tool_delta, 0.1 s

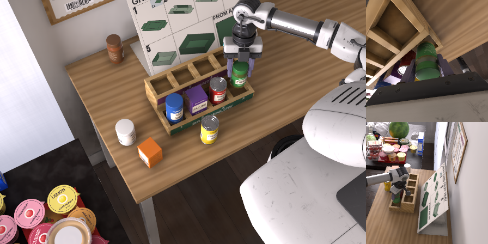R 179 1131 792, 0 97 -26, 100 0 1, 50. Base. Camera 2067, 0 88 48, 100 0 0

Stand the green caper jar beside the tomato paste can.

R503500511500500500494 B500500500
